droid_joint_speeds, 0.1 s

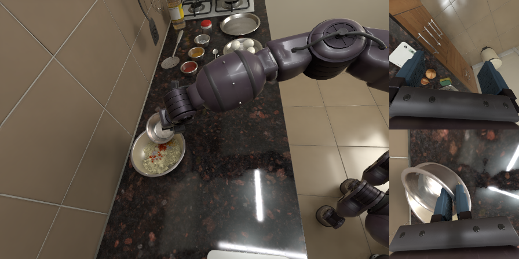R joints 72 88 -70 48 82 -65 -83, 626 -822 124, 10 -45 -89, -90 33 -27, 11. L joints 115 31 -51 108 -71 110 -73, 455 -67 360, 0 0 -100, 0 100 0, 94. Torso joints 180. Camera 708 -462 619, -21 -50 -84, -77 61 -17

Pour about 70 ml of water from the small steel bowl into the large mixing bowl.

[0.12, -0.12, -0.07, -0.12, -0.23, -0.18, 0.01, 1.00, -0.01, 0.01, 0.00, -0.01, -0.01, 0.00, -0.02, 0.00, 0.000]
